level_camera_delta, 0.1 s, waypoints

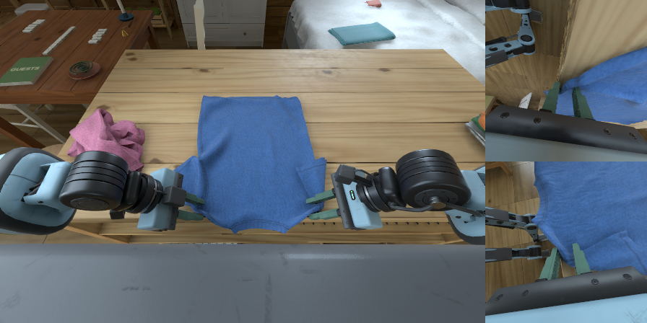R 168 423 133, -53 85 6, 0 -7 100, 26. L -105 423 132, 53 85 6, -1 -7 100, 26. Base. Head 0 58. Camera 1265, 0 85 53, 100 0 0

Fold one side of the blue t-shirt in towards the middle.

R501498500499500500500 L499498500499500500500 B500500500 E500499
